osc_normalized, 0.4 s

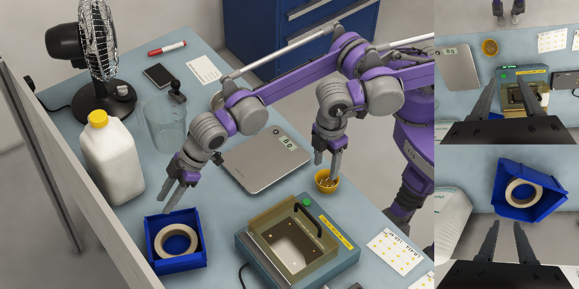R 815 -226 143, 55 -10 -83, 17 99 0, 31. L 456 -50 197, 0 0 -100, -1 100 0, 46. Camera 1130 616 1383, -32 -57 -76, -83 55 -6

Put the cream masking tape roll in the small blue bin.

[-0.002, -0.001, 0.012, 0.000, 0.000, 0.000, 0.22, 0.000, 0.000, 0.000, 0.000, 0.000, 0.000, -0.15]
